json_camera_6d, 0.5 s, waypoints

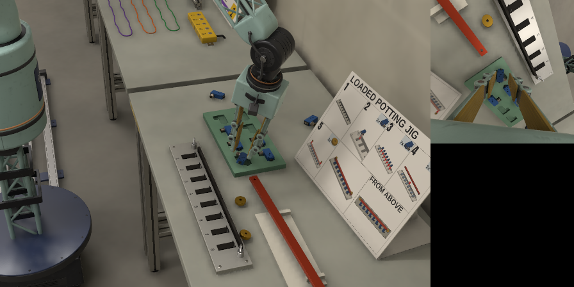R 80 7 1704, -17 69 71, -90 -41 18, 38. Base. Camera 1957, 2 -80 -60
{"arm": {"position": [0.080, 0.007, 1.704], "rotation": [-0.410, 0.602, -0.685, -0.896, -0.407, 0.179], "gripper": 0.038}, "base": [0.000, 0.000, 0.000]}

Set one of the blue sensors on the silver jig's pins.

{"arm": {"position": [0.080, 0.027, 1.718], "rotation": [-0.410, 0.601, -0.686, -0.897, -0.401, 0.184], "gripper": 0.038}, "base": [0.000, 0.000, 0.000]}
